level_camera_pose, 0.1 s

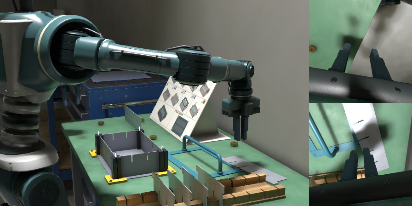R 259 421 1312, 1 100 0, 92 -1 38, 14. L -339 384 1686, 0 100 0, -87 0 -49, 40. Base. Camera 529, -1 23 97, 100 3 0
R565605578501600500592499538014 L415596672500600500413500451040 B500500500

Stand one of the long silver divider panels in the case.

R572612573501600500590499544049
